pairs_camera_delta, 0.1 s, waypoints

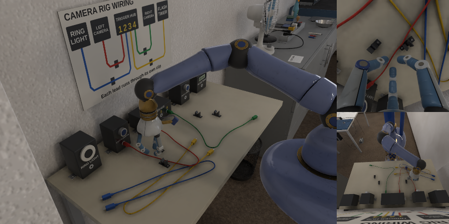R -59 140 952, 5 84 54, -35 52 -78, 23, tips 0 -20 147, 17 10 147, -17 10 147. Base. Camera 1456, -5 -84 -54

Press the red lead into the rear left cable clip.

position x=-5 y=+11 z=+8 rotation rx=+0.1 ry=-0.7 rz=-0.3 grip=-1 thumb thumb_x=+0 thumb_y=+0 thumb_z=+0 index index_x=+0 index_y=+0 index_z=+1 middle middle_x=+0 middle_y=+0 middle_z=+0 | base forward=+0 left=+0 turn_left=+0.0
